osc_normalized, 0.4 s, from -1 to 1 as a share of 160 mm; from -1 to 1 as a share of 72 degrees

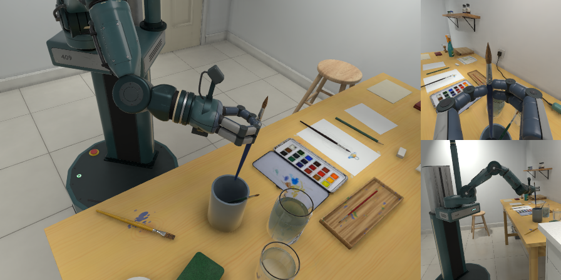R 465 510 253, -2 99 -15, 99 5 15, 5, tips 0 -12 108, 10 8 109, -10 8 109. Camera 879 453 582, -74 -5 -67, -15 99 9

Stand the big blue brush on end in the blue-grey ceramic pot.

[0.027, 0.014, -0.478, 0.002, -0.005, 0.001, 1.00, 0.000, 0.000, 0.000, 0.000, 0.000, 0.000, 0.000, 0.000, 0.000]
